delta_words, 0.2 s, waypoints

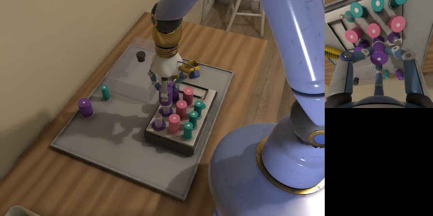R 6 616 577, 0 100 0, -92 0 -39, 35, tips 0 -24 146, 22 12 147, -23 14 146. Base. Camera 780, -1 77 64, 100 1 0

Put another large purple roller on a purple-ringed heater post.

R down 20 close 15t500515493i481488490m518490491 B500500500
